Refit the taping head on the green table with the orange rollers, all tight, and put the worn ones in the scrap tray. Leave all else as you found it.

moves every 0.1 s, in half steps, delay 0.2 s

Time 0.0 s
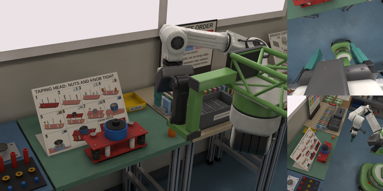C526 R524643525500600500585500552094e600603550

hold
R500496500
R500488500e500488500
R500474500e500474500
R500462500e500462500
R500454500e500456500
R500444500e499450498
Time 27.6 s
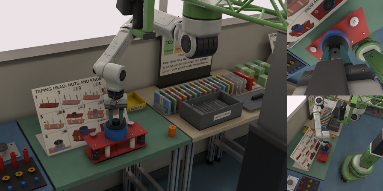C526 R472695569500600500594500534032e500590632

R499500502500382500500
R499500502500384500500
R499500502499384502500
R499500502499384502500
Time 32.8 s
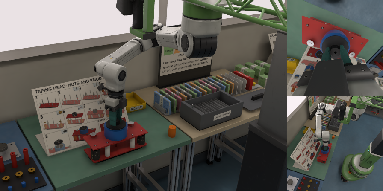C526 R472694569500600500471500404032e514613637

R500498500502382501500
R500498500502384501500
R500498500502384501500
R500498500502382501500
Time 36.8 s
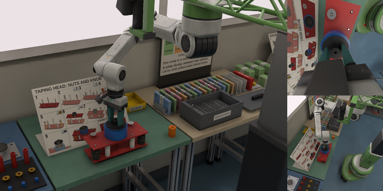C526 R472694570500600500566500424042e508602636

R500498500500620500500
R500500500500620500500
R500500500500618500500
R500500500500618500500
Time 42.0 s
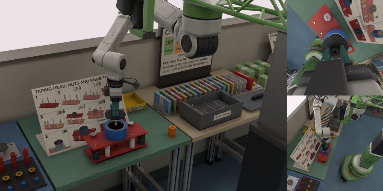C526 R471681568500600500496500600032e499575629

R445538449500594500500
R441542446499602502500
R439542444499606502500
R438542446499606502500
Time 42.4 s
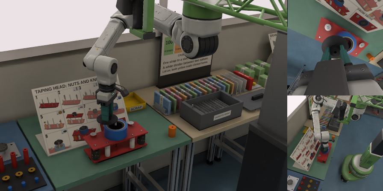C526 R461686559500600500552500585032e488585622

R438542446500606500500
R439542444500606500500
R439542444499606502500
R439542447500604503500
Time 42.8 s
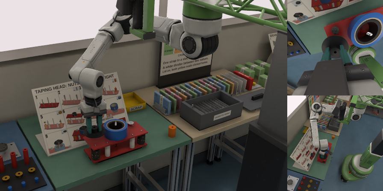C526 R448695548501600500597499525032e477597611

R443544449499600502500
R448546453499590502500
R458558463500572500500
R468568472500554500500
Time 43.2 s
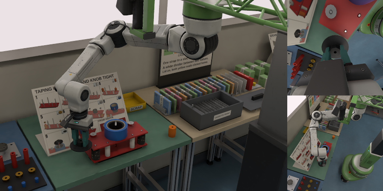C526 R435705537500600500589500454032e470609599

R482578484500532503500
R493578493500514503500
R498560499
R500536500
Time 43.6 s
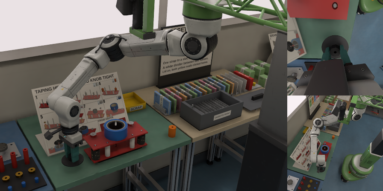C526 R429720532500600500568500427032e468620591

R500520500500500500500
R500512500500500500518
hold
hold
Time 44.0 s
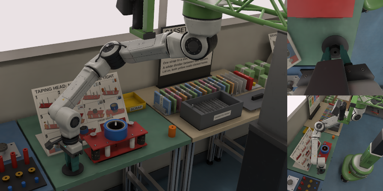C526 R429727532500600500567500426032e469624589

hold
hold
hold
hold
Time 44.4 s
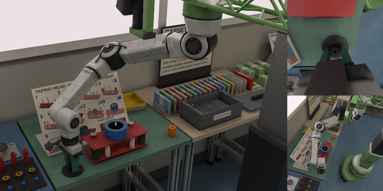C526 R429728532500600500568500426046e469624589

hold
R500486500
R500472500500502500490
R502454501500504500500
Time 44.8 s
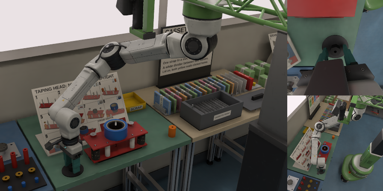C526 R429727532500600500568500426050e469624589

R504444505500512500500
R508440516500536500500
R516442526498562499500
R523446536498584499500
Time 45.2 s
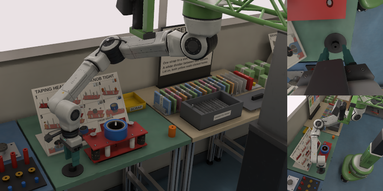C526 R430716533499600500558500419040e469616594

R526450543500598500500
R528452544501604498500e524464549
R528452544501604498500e527464549
R526454543498604499500e531470549
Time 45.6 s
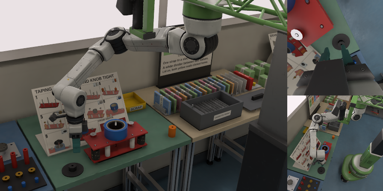C526 R435705542499600500495500400040e474609605

R525454545498606499500
R526454546501606498500
R528452544501604498500
R528452544500604500500
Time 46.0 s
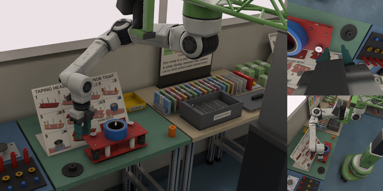C526 R441696551499600500428499431040e481603615

R526454543500604500500
R524460539498594499500
R520470534498578499500
R514492522501554498500
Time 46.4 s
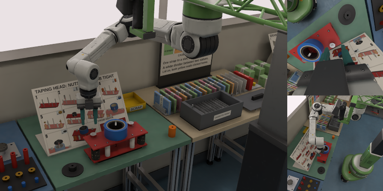C526 R446686560499600500400499496040e489598624

R506514512501530498500
R504546505500512500500
R500572503500504500500
R501586498
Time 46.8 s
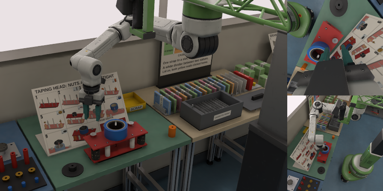C526 R448689563500600500403500523040e492600626

R501582498
R500562500
R500538500500500500460
R500520500
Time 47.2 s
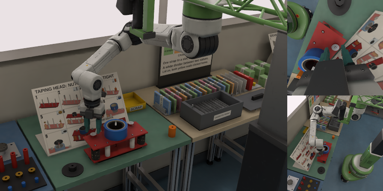C526 R448705563500600500403500523040e491610624

R500510500
R500504500
hold
hold
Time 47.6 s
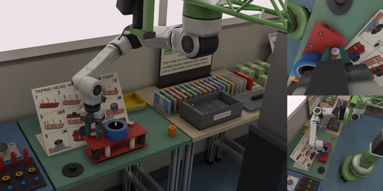C526 R448708563500600500403500524027e491612623

hold
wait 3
R500500500500450500500
R500500500500402500500
R500500500500380500500
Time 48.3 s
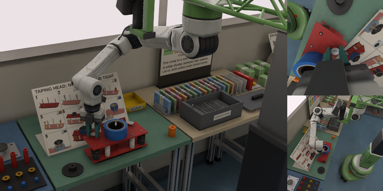C526 R448708563500600500401500511026e491611623

R501500498500378500500
R503500500500378500500e486474492
R503500500499378502500
R503500500499378502500
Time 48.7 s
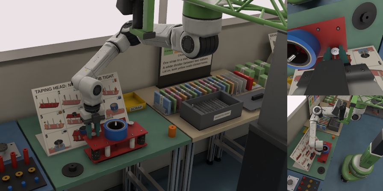C526 R448708563500600500427500431026e488607622

R503500500500378500500
R503500500500378500500
R502500501500378500500
R502500501500378500500
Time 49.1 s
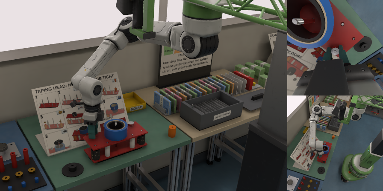C526 R448708563500600500507500400026e486603620

R502500501500378500500
R502500501500378500500
R502500501500378500500
R502500501500378500500
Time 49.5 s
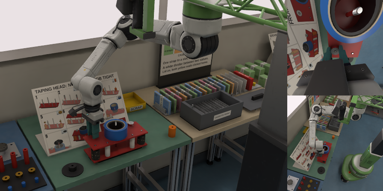C526 R448708563500600500581500442026e484600619

R502500501500378500500
R502500501499378502500
R502500501499378502500
R502500501500378500500
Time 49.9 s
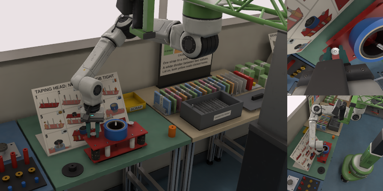C526 R448708563500600500597500525026e483598618

R502500501502378501500
R502500501502378501500
R502500501500378500500
R502500501500378500500
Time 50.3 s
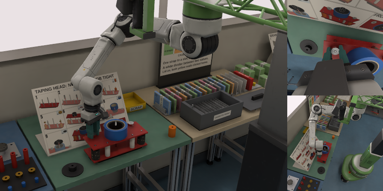C526 R448708563500600500542500591026e482597617

R502500501500386500510
R500500500500426500500
hold
hold
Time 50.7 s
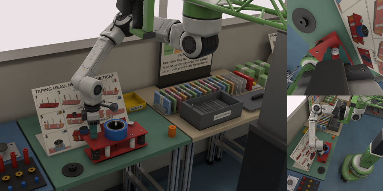C526 R448708563500600500469500595027e481596616

R500498500500508500500
R500498500500548500500e514518515
R500500500500592500500
R500500500500616500500
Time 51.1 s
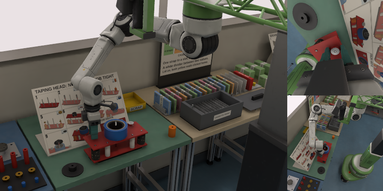C526 R448708563500600500480500598036e482597617

R500498500500620500500
R501500498500622500500
R501500498500622500500
R500500500500620500500
